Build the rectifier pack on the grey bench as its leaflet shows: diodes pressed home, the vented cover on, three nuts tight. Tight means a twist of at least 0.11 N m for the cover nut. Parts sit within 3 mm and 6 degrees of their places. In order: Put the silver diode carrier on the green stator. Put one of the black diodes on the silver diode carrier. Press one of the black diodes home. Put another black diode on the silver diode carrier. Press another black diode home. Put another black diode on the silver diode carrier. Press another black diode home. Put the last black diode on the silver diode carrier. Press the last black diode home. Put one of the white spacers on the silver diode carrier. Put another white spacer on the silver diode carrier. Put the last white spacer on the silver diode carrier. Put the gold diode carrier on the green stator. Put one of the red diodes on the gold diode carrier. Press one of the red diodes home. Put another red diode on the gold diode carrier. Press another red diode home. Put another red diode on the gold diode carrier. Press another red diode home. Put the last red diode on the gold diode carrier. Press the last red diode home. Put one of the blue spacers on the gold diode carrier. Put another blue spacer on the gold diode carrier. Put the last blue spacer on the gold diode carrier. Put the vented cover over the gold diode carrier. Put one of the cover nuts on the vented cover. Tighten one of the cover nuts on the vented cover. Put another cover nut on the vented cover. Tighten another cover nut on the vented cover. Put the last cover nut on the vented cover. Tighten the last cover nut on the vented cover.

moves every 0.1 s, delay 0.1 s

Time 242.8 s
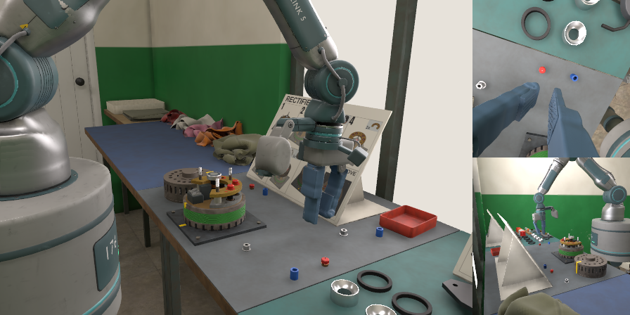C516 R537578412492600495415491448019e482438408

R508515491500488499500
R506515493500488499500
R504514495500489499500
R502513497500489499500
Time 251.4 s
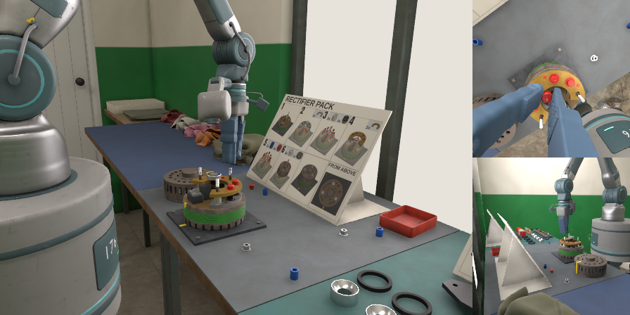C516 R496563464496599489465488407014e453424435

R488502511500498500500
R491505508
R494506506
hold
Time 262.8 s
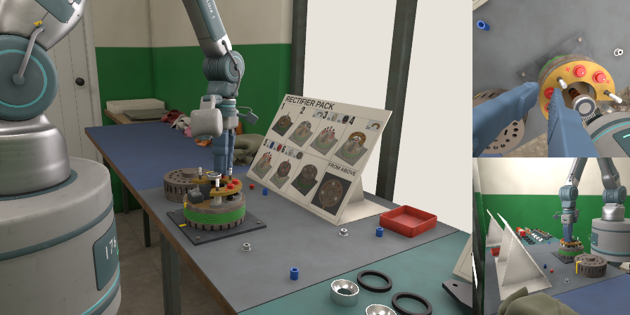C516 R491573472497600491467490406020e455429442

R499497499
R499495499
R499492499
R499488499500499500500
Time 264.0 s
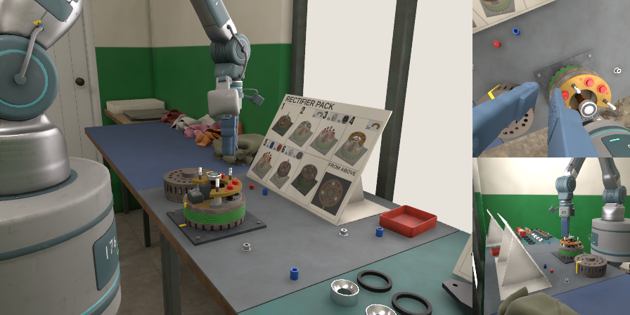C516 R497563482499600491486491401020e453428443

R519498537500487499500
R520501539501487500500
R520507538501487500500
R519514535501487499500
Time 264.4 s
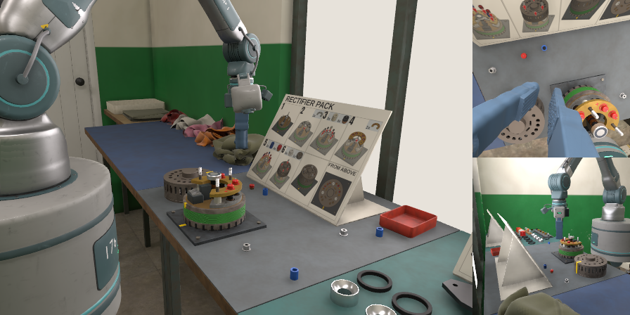C516 R505563498500600490505490401020e457436451

R516523528501487499500
R511531519502487500500
R506534511502488500500
R503532505501489499500
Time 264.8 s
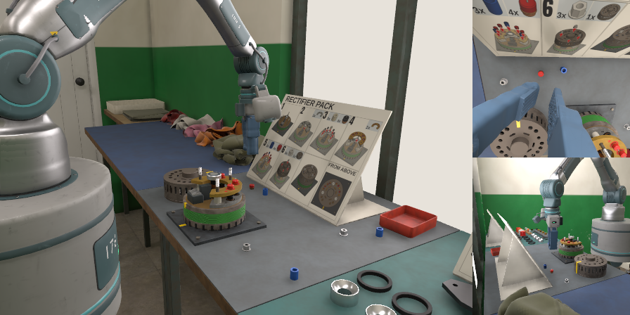C516 R513573511502600491524491403020e463448461

R500528502501490499500
R499524501501491499500
R499519499501492499500
R500516499501493499500
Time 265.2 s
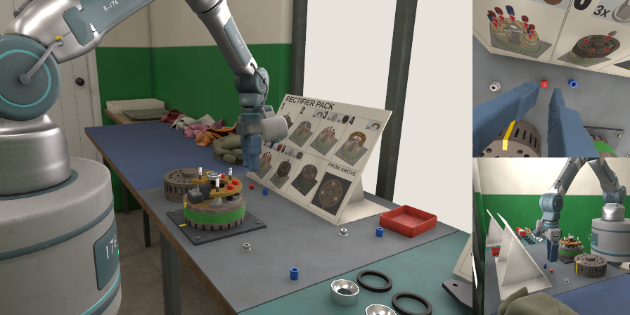C516 R514585513503600492539491408020e466456465

R500514499501496500500
R499511499
R499506499
hold
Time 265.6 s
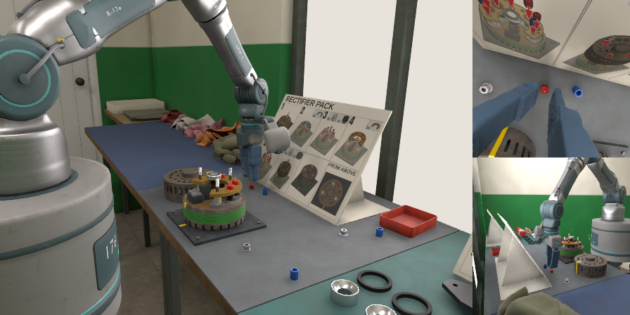C516 R514592513504600493545492411020e467459467

hold
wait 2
R499500499
R498502499499500500500
R498504499
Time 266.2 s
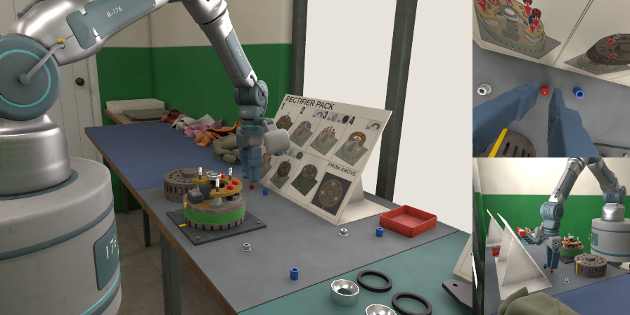C516 R514593513504600493545492411020e468460467

R498505500
R499506499
R499507499
R499506499
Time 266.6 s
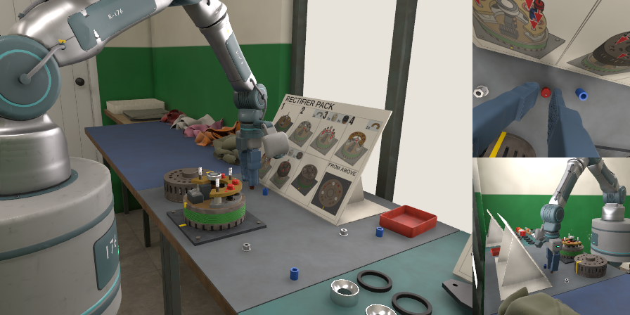C516 R513596513504600492545491411020e468462468

R499505499
R499503499
R499502499
R499501499
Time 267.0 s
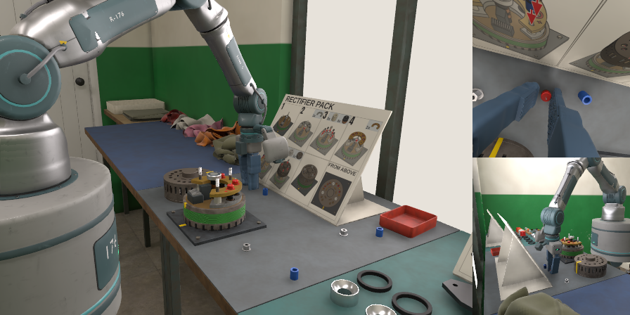C516 R513599513504600492545491411020e469464469

hold
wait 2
R499499499500500500496
hold
hold
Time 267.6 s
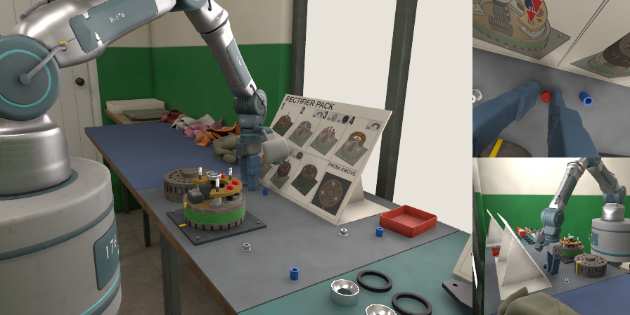C516 R513599513504600492545491411020e469464469

hold
hold
hold
R499499499500500500495
hold
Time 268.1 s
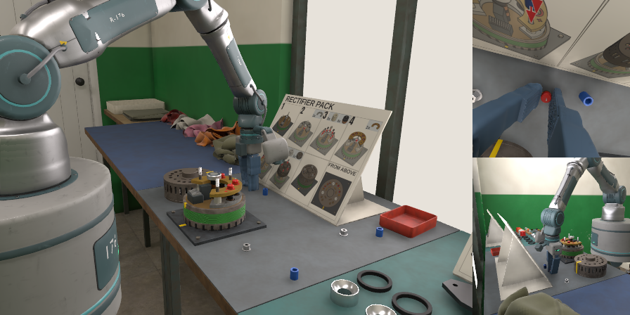C516 R513599513504600492545491411016e469464469

hold
hold
R499499499500500500496
R499499499500500500505
hold
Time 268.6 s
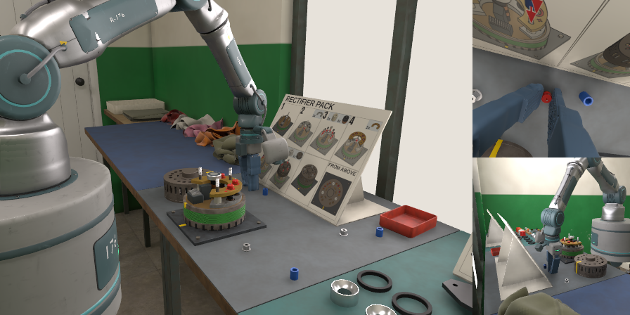C516 R513599513504600492544491411014e469464469

hold
R499493499
R499487499
R499482498500501499500
R499480497500502500500
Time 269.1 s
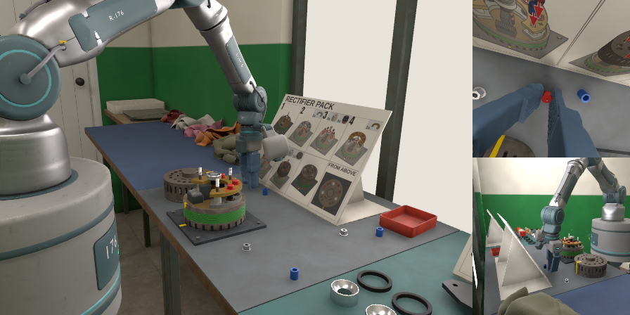C516 R513596513504600492544491411014e468463468

R498476496500503500500
R496472494499503500500
R492468489499503500500
R489466484499503500500
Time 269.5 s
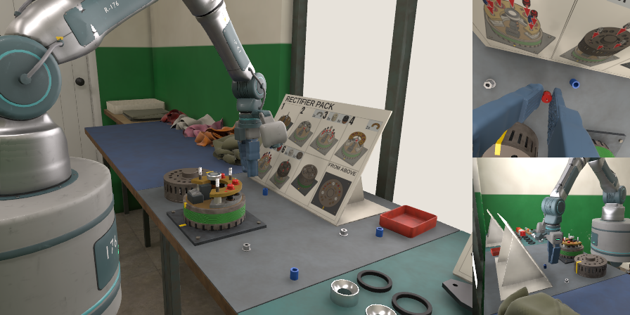C516 R512586511504600491541490409014e466456466

R485466477500504500500
R482467472500504500500
R479469468499504500500
R477472466498504500500
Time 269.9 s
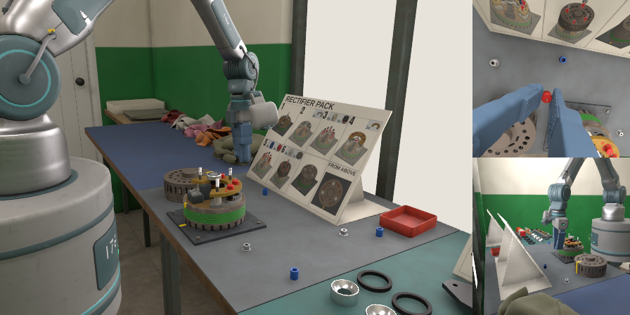C516 R505572501504600492536491407014e459442457

R476477465499504500500
R475483464499505501500
R475489464499504501500
R477493466499504500500
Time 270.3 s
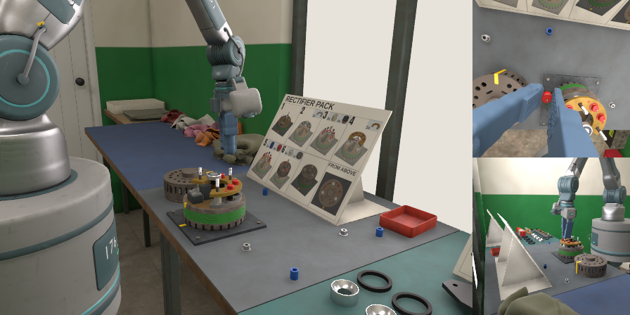C516 R495564487504599491529490405014e451429447

R480497470499503500500
R483500474499503500500
R486502478499503501500
R488503482
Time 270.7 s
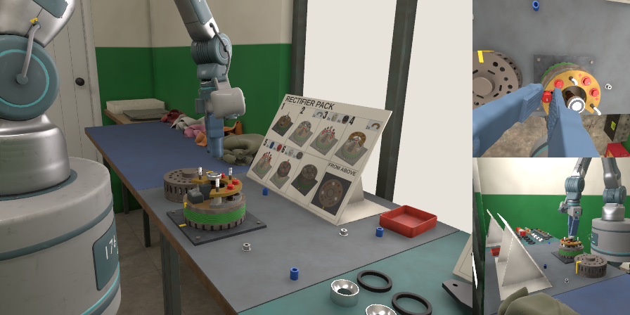C516 R487564475503599490525489404014e447423440

R491505487499501500500
R494506491
R497504495
hold
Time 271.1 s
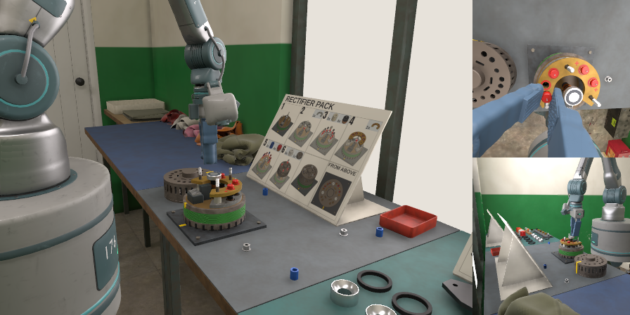C516 R484566470503599488523488403014e446423439

R499499499
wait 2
R499501499501501500500
R500504499
R500508499
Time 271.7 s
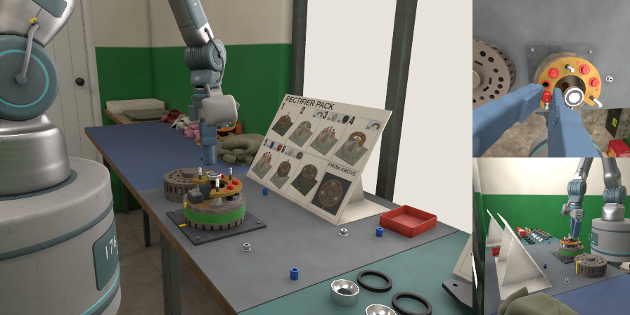C516 R484567470503599489522489403014e446423439

R500511499
R499513499
R499512499
R499509499
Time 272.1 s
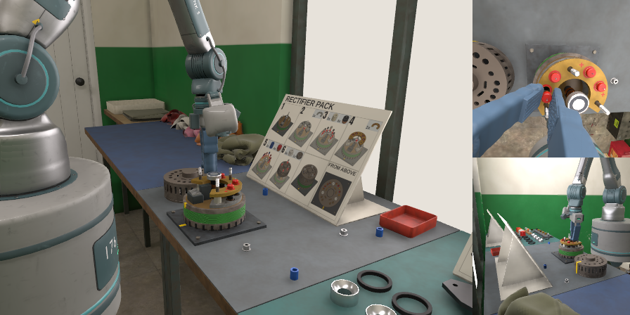C516 R484572470503599489522489403013e449426442

R499506499
hold
hold
hold
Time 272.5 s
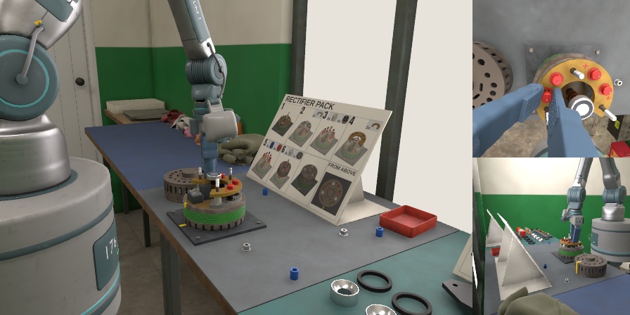C516 R484575470503599489522489403014e451427444

R499499498
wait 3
R499500499
hold
R499500499
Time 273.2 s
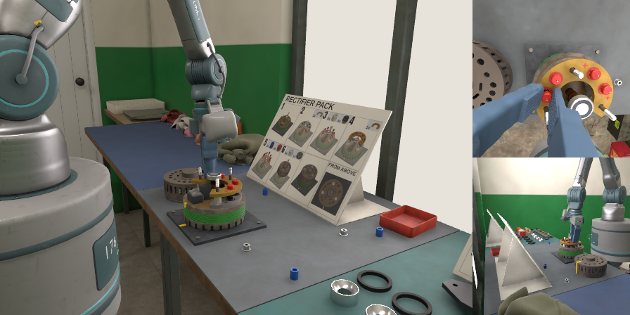C516 R484575470503599489522489403014e451427444

R499500499
hold
R499501499
hold
R499499499
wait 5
R499499499500500500514
R499499499500500500506
hold
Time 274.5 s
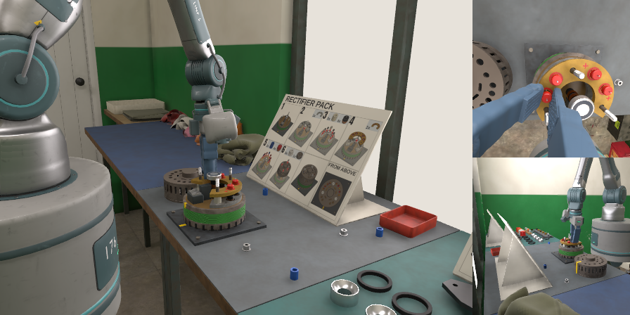C516 R484575470503599489522489403013e451428444

R499498499
hold
hold
hold
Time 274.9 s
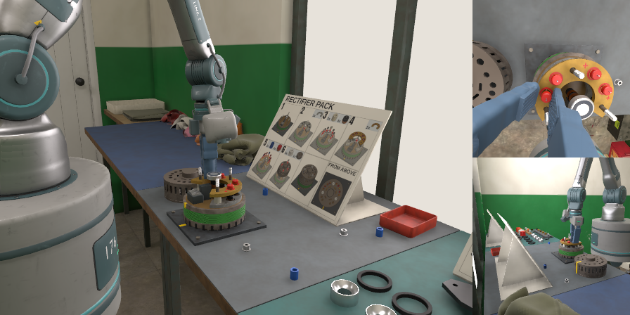C516 R484575470503599489522489403020e451427444

hold
R500497498
R500494498
R499491499
R499489499
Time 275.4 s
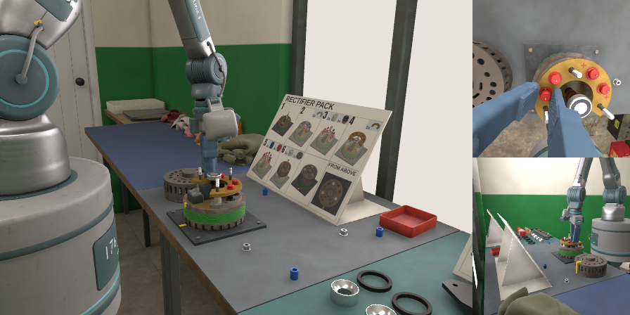C516 R484574470503599489522489403020e451427443

R499489500
R499493501
R499497502501500500500
R499499503
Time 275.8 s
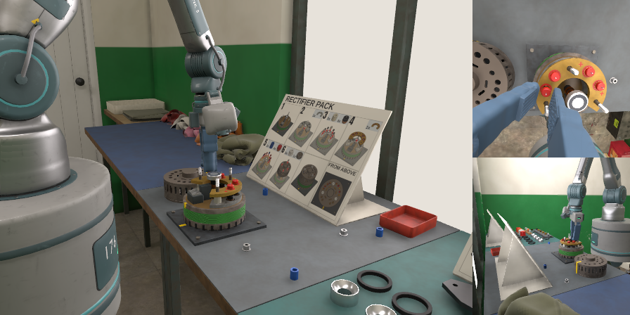C516 R484571470503599489522489403020e449425441

R499499503501500500500
hold
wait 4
R499500499
hold
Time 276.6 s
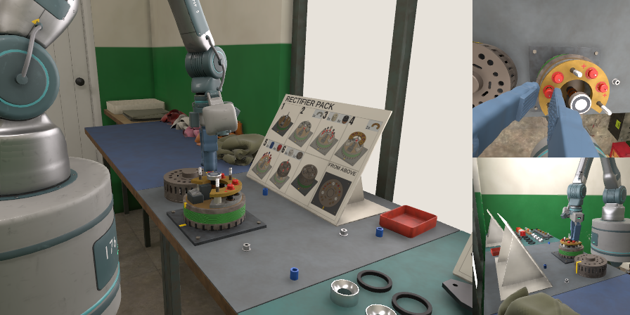C516 R484571472503599490522490403020e449425442

R499501499
R499501499
R499501499
R499501500
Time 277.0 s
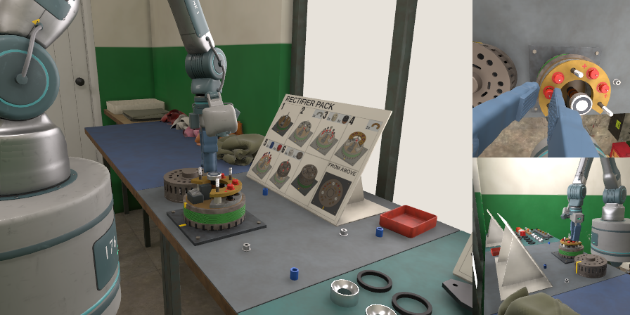C516 R484572472503599490522490403020e449426442

hold
R499502500
hold
R499502499
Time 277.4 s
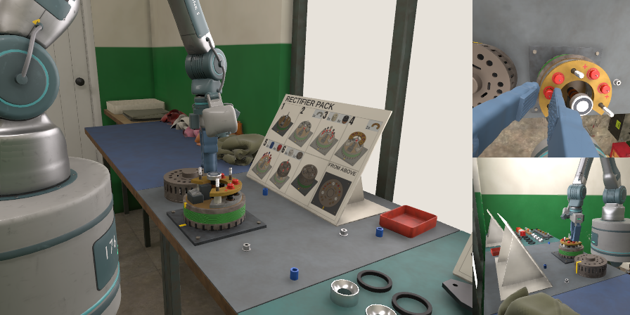C516 R484572472503599490522490403020e449426443

R499503499
R499504499
R499504500
R499504500
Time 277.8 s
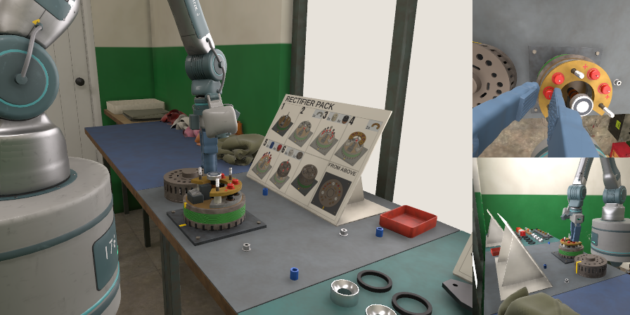C516 R484572472503599490522490403020e450426443

R499505500
hold
R499505500
R499506500
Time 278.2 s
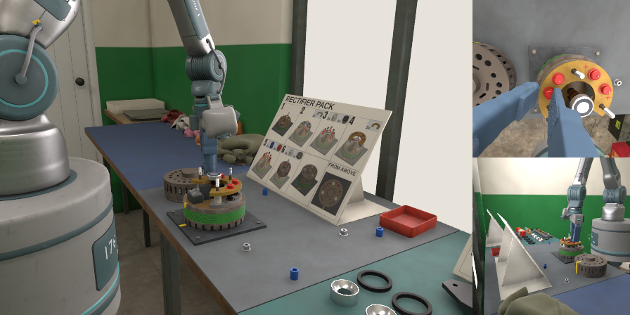C516 R484573472503599490522490403020e450426443

R499506500
R499505500
R499506500
R499507500
R499508500
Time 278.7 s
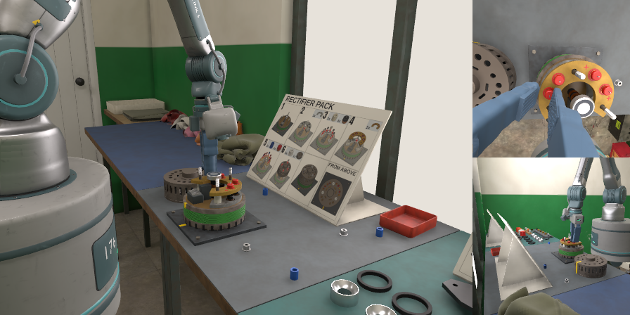C516 R484573472503599490522490403020e450427444

hold
R499509501
R499510501
R499511501501500500500
R499499500
hold
R499500500500500500500
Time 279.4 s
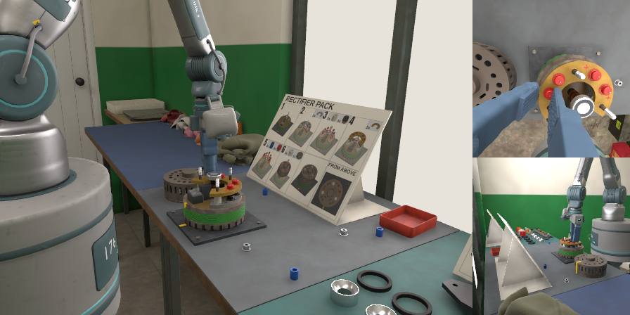C516 R485573472503600490522490403020e450427443

hold
hold
hold
R498500499501500500500
R498499498
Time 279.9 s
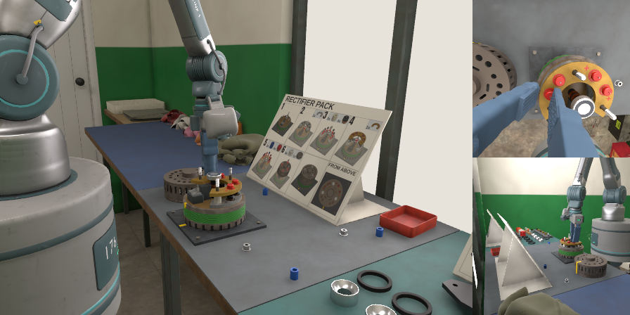C516 R485573472503599490522490403020e450427443

R498498498
R499498498
R500497499
R500495499
